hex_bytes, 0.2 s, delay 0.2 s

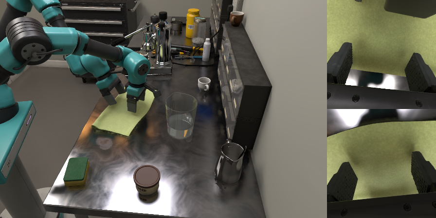R -121 640 887, -9 100 3, -31 0 -95, 84. L -211 627 921, 42 90 -14, -32 0 -95, 82. Camera 678, 0 60 80, 100 0 0

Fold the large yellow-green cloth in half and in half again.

8008008008008008001AA8028058058067FB80E1A5
